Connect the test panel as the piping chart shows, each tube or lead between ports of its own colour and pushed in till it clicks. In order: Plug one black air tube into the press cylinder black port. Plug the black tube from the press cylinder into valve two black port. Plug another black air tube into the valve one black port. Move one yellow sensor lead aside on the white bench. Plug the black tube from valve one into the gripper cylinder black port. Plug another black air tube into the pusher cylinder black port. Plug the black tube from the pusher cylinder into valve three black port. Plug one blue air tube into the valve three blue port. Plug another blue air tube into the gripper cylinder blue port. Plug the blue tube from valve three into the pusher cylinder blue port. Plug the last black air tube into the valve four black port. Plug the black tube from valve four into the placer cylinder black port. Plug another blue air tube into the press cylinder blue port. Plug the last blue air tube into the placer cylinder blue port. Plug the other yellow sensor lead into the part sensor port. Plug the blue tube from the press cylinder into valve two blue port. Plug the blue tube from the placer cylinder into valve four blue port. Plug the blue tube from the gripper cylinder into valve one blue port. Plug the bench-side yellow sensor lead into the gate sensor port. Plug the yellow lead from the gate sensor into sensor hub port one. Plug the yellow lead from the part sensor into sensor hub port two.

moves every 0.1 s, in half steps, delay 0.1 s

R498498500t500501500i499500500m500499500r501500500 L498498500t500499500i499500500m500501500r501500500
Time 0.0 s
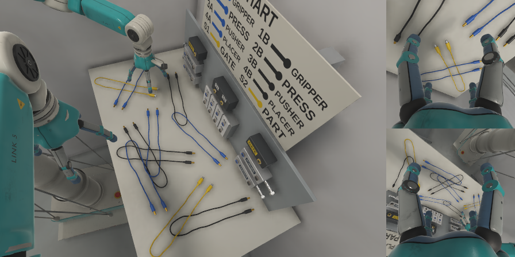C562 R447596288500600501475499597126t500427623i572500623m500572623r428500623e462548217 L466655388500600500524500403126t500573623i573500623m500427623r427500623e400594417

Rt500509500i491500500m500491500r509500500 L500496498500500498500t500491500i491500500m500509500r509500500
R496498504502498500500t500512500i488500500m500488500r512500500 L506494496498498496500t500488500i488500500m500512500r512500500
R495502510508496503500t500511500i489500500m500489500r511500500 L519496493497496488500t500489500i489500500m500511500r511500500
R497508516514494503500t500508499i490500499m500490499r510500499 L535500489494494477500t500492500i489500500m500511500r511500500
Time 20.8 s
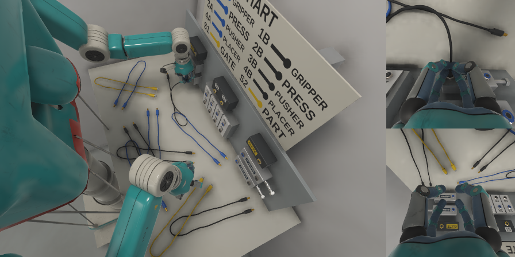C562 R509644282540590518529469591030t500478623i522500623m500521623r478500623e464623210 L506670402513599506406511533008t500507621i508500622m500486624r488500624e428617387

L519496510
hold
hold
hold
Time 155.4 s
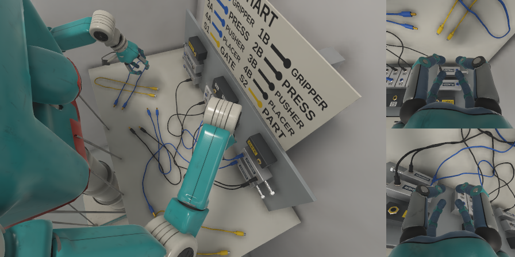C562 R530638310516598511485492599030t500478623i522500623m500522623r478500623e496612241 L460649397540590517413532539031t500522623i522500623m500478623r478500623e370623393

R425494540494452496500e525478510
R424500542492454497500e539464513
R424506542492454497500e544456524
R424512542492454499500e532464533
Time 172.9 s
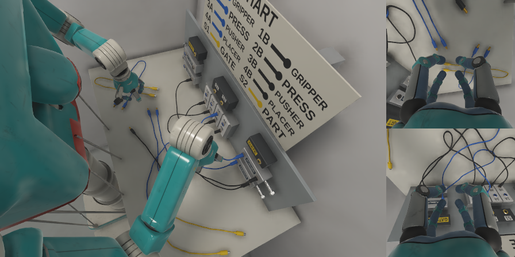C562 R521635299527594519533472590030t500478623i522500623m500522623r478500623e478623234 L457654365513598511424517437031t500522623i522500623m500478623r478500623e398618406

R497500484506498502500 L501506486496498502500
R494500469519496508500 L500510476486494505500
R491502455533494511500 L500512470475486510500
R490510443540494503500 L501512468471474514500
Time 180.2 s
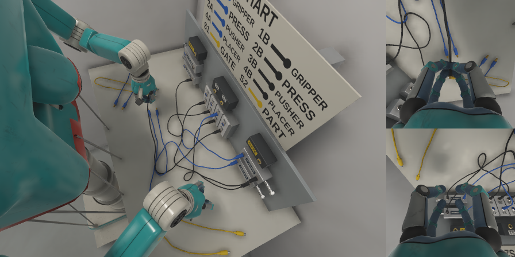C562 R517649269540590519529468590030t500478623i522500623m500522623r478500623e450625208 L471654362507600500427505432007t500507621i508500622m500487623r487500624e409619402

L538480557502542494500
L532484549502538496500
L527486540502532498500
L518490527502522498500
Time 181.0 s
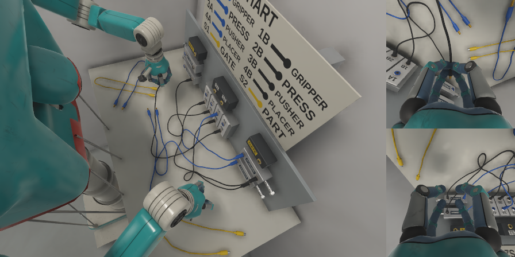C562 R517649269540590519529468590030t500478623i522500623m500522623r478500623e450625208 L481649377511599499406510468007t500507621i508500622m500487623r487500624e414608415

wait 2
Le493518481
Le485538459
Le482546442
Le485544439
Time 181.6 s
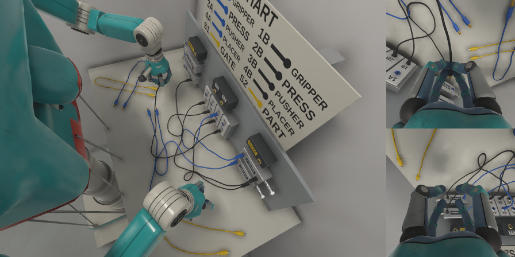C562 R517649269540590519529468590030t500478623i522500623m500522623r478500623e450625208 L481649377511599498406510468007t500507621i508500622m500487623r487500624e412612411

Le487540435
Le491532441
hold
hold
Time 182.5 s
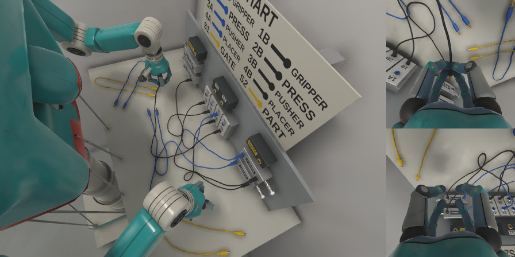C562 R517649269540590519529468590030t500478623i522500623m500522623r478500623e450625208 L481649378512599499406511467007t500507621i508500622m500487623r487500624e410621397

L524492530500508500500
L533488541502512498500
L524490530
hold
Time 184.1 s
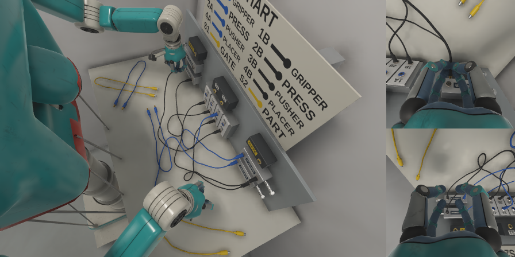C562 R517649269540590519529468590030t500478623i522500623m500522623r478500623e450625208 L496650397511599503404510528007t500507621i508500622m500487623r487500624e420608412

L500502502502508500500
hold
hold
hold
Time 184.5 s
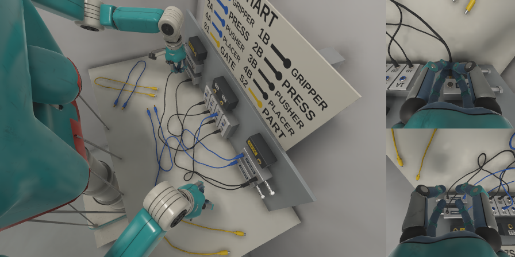C562 R517649269540590519529468590030t500478623i522500623m500522623r478500623e450625208 L497651398511599504407509536007t500507621i508500622m500487623r487500624e421607412

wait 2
L510496503
L519496508
L525498510
L525500512
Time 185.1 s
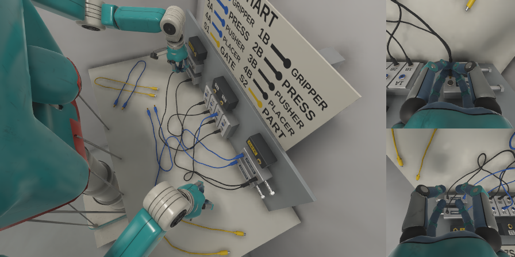C562 R517649269540590519529468590030t500478623i522500623m500522623r478500623e450625208 L499651399511599504407509535007t500507621i508500622m500487623r487500624e423607412

L523500510
L515502507
L512500505
L508498505
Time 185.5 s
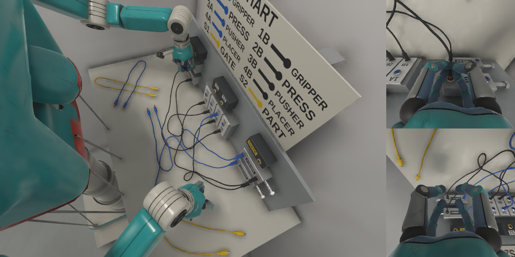C562 R517649269540590519529468590030t500478623i522500623m500522623r478500623e450625208 L504652401511599504407509535007t500507621i508500622m500487623r487500624e427605411

hold
hold
L506494502
L512494505
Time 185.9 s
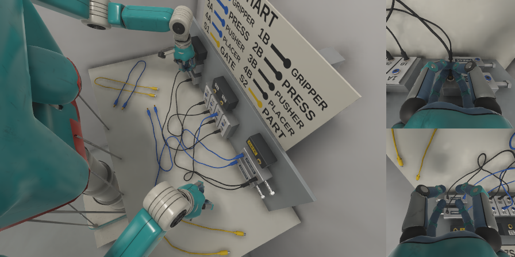C562 R517649269540590519529468590030t500478623i522500623m500522623r478500623e450625208 L505652401511599504407509535007t500507621i508500622m500487623r487500624e428604411

L515492507
L517492507
L517492507
L519492508
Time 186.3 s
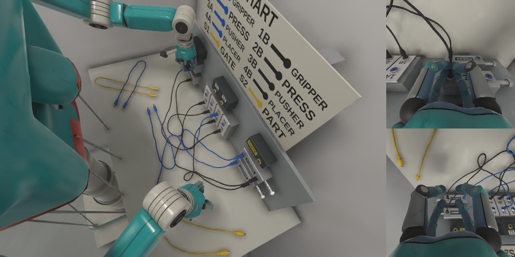C562 R517649269540590519529468590030t500478623i522500623m500522623r478500623e450625208 L506652402510599503407508535007t500507621i508500622m500487624r487500624e429603411

hold
hold
L512492505
hold
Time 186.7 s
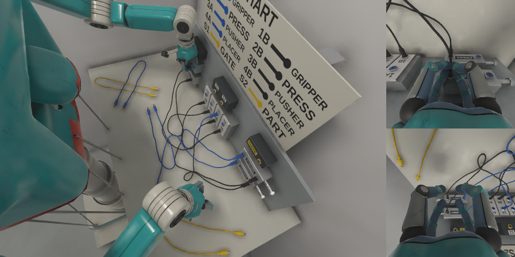C562 R517649269540590519529468590030t500478623i522500623m500522623r478500623e450625208 L507652402510599503407508535007t500507621i508500622m500487624r487500624e430603410

L510492505
L502494500
L492496495
hold
L492496495500500500500
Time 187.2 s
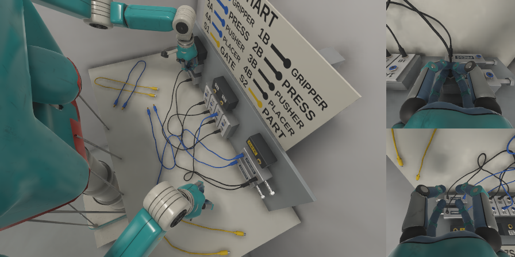C562 R517649270540590519529468590030t500478623i522500623m500522623r478500623e450625208 L507652402511599504407509535007t500507621i508500622m500487624r487500624e429603411

hold
L492496495
hold
L496496498t500494496i487500491m500518489r519500488
L498496498t500506500i502500498m500503496r504500496
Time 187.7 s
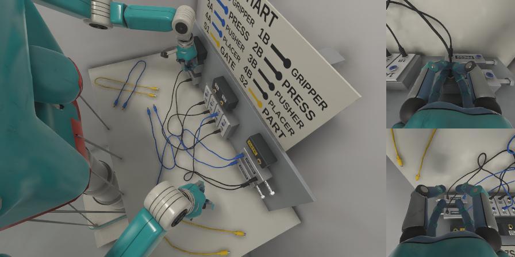C562 R517649270540590519530468590030t500478623i522500623m500522623r478500623e450625208 L507652402512599504407510535007t500507621i508500622m500487624r487500624e429604411

Lt500514502i513500501m500493499r493500499
L496496498t500515503i514500502m500491500r491500500
L492494495t500512502i513500502m500490501r490500500
L490492495t500504501i506500501m500495501r494500500
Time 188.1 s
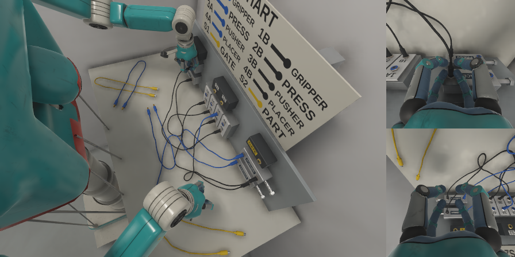C562 R517649269540590519529468590030t500478623i522500623m500522623r478500623e450625208 L507652402511599504407509535025t500520623i518500623m500481623r481500623e429603411

L490486497500502500500r498500500
L490480497500506500500t500499500
L488478497500510502500
L488478495500512502500r501500500
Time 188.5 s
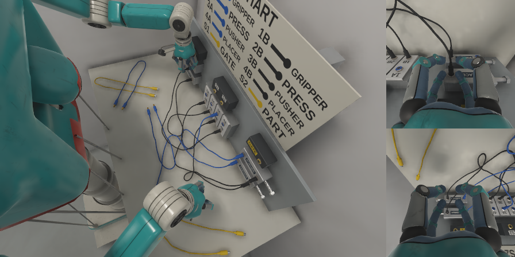C562 R517649269540590519529468590030t500478623i522500623m500522623r478500623e450625208 L505649401511599504408509538031t500522623i522500623m500478623r478500623e428604412

L492484495498510500500
L494492498498506500500
hold
hold
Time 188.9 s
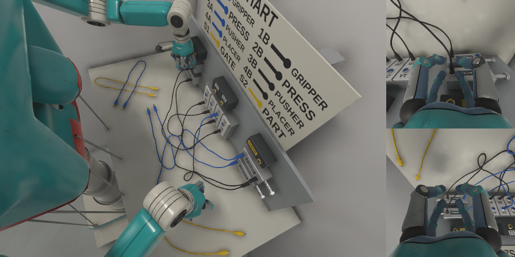C562 R517649269540590519529468590030t500478623i522500623m500522623r478500623e450625208 L503646401511599502410509544031t500522623i522500623m500478623r478500623e427603413

hold
Le501512486
L500496500e501530464
Le502538448
Le503538442
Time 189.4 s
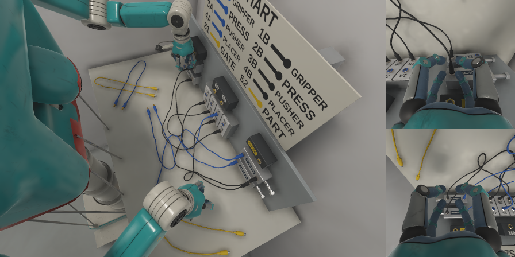C562 R517649269540590519529468590030t500478623i522500623m500522623r478500623e450625208 L503646401511599502410509544031t500522623i522500623m500478623r478500623e427606410

L498498498e505534438
Le509530437
Le511524437
Le511518443
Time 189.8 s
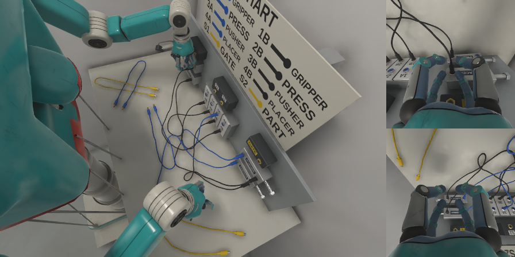C562 R517649269540590519529468590030t500478623i522500623m500522623r478500623e450625208 L503646401511599502410509544031t500522623i522500623m500478623r478500623e428613397

hold
hold
R498498500
hold
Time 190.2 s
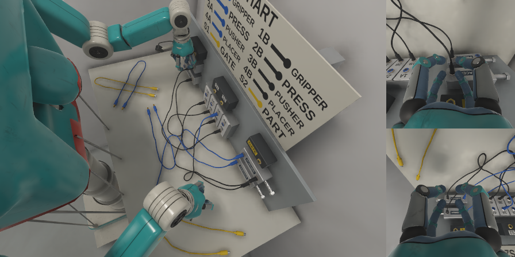C562 R517649269540590519529468590030t500478623i522500623m500522623r478500623e450625208 L503646401511599502410509543031t500522623i522500623m500478623r478500623e429615390

hold
L496494498500504500500
L490488495502510500500
L481482492504522496500
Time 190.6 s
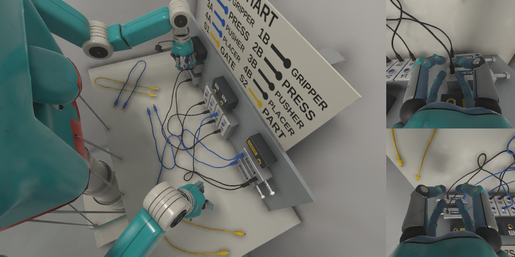C562 R517649269540590519529468590030t500478623i522500623m500522623r478500623e450625208 L503646400511599502411509545031t500522623i522500623m500478623r478500623e429615390

L471476490505536492500e469514508
L461476489507548490500
L455478484509554491500
L457482485509550493500
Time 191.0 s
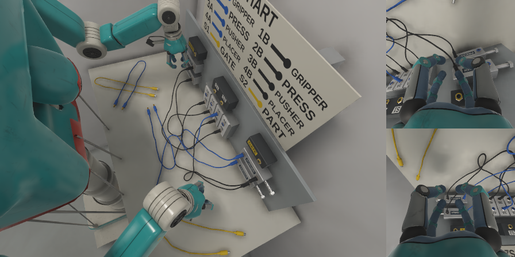C562 R517649269540590519529468590030t500478623i522500623m500522623r478500623e450625208 L496641398518598503429511569031t500522623i522500623m500478623r478500623e423618392

L461488487506542494500
L475492492502526496500
L486496495500514498500
L494498498500506500500
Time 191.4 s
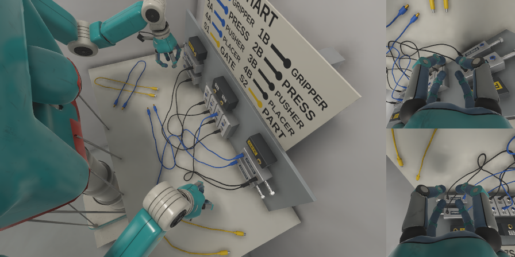C562 R517649269540590519529468590030t500478623i522500623m500522623r478500623e450625208 L490639396522597501450510586031t500522623i522500623m500478623r478500623e414620396

hold
hold
hold
L500496500e506508476
Le509514457
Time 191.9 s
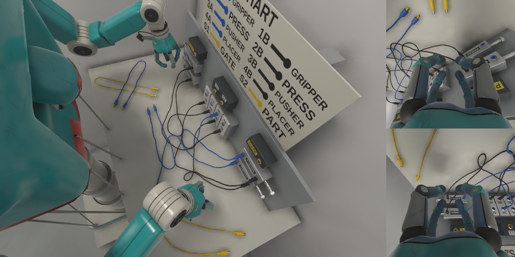C562 R517649269540590519529468590030t500478623i522500623m500522623r478500623e450625208 L489639396522598501451510587031t500522623i522500623m500478623r478500623e413620396

Le510514451
Le509508463
hold
hold
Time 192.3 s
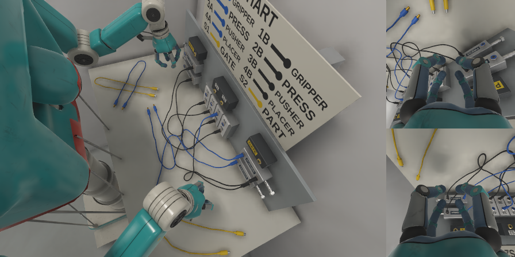C562 R517649269540590519529468590030t500478623i522500623m500522623r478500623e450625208 L489639396522598501451510587031t500522623i522500623m500478623r478500623e415623388

L494498498
L488498495502504498500
L479500492504518496500
L467500487508532495500
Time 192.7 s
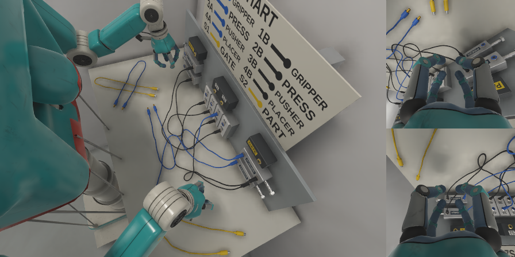C562 R517649269540590519529468590030t500478623i522500623m500522623r478500623e450625208 L488639395523597501453510588031t500522623i522500623m500478623r478500623e414623387

L455500482510542495500
L449502480510548497500
L445504480510550499500e442506518
L444506478510550503500e443502516
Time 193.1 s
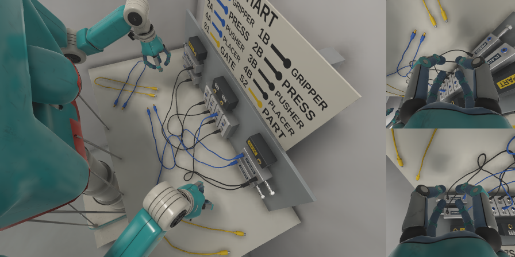C562 R517649269540590519529468590030t500478623i522500623m500522623r478500623e450625208 L478640391526596501484503599031t500522623i522500623m500478623r478500623e403625391

L444510478510548505500e444494530
L444512478510548505500e442482552
L442516477508548507500e447472568
L445518480505544508500e453472559
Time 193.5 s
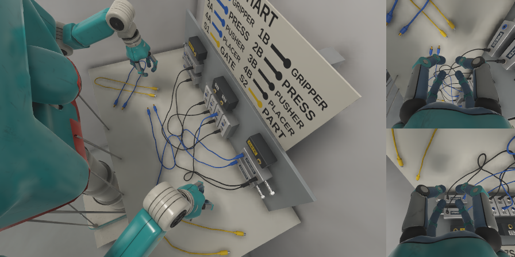C562 R517649269540590519529468590030t500478623i522500623m500522623r478500623e450625208 L466643387524597499520496598031t500522623i522500623m500478623r478500623e391623398

L465512487502526506500e474484528
hold
L498498498500502500500
hold
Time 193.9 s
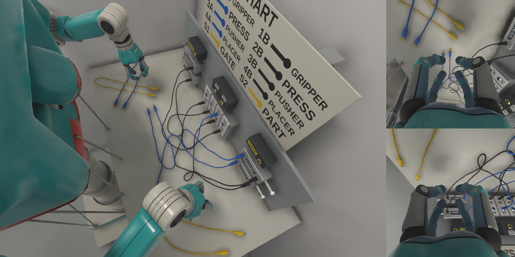C562 R517649269540590519529468590030t500478623i522500623m500522623r478500623e450625208 L460645384520598497536495593031t500522623i522500623m500478623r478500623e385619406

L498498500500502500500
L485506493502512502500
L471514488504524506500
L473512490504520504500
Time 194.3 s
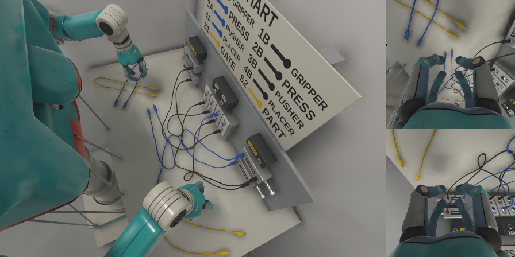C562 R517649269540590519529468590030t500478623i522500623m500522623r478500623e450625208 L458646383519598497542494590031t500522623i522500623m500478623r478500623e384619406

L485504493502512502500
L494500498
hold
hold
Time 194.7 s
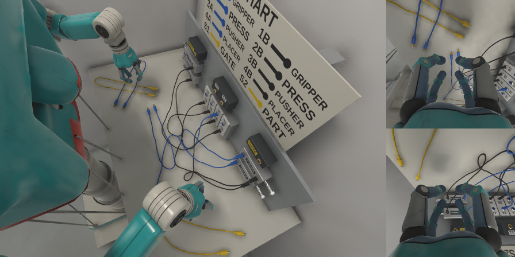C562 R517649269540590519529468590030t500478623i522500623m500522623r478500623e450625208 L455648382517599497550494587031t500522623i522500623m500478623r478500623e381618408

hold
Le497510484
Le495524459
L500498498e495530441
Le497530438
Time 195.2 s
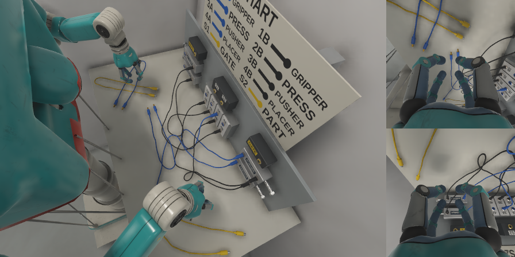C562 R517649269540590519529468590030t500478623i522500623m500522623r478500623e450625208 L455648382517598497550494587031t500522623i522500623m500478623r478500623e381620404

L498498500500500500500e499526436
Le500520448
hold
hold
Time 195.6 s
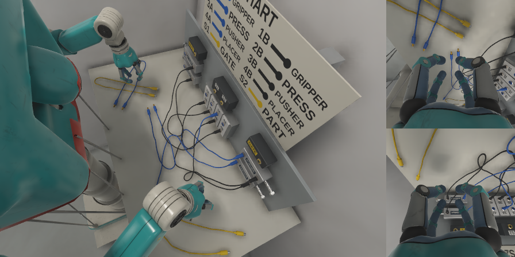C562 R517649269540590519529468590030t500478623i522500623m500522623r478500623e450625208 L455648382517598497550494587031t500522623i522500623m500478623r478500623e381626391

L500498500
hold
hold
L492502497
L485508493500502502500
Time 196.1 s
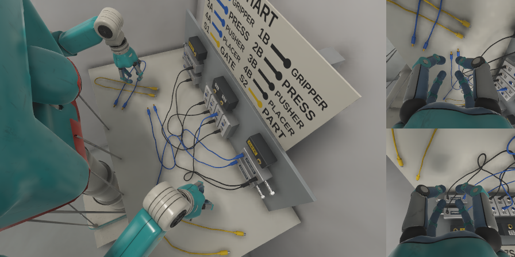C562 R517649269540590519529468590030t500478623i522500623m500522623r478500623e450625208 L455648382517598497550494587031t500522623i522500623m500478623r478500623e381626390

L469520486500512504500
L455532480502524506500
L452538478501538510500e457488511
L457540481501546512500e471486518
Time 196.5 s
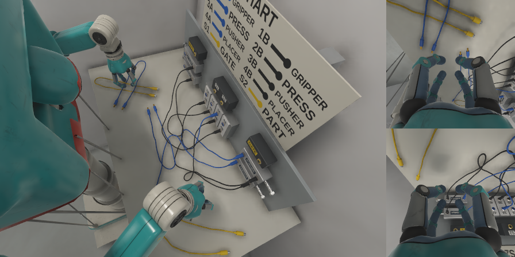C562 R517649269540590519529468590030t500478623i522500623m500522623r478500623e450625208 L447654379513599496560495580031t500522623i522500623m500478623r478500623e374625391

L465542483501544512500e480488523
L475540486501538510500e488490521
L485526491502524506500
L492512495502512502500
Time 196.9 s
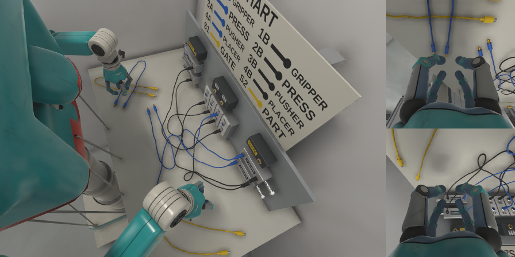C562 R517649269540590519529468590030t500478623i522500623m500522623r478500623e450625208 L440663375503600494582501558031t500522623i522500623m500478623r478500623e370622395

hold
L500500500500502500500
hold
hold
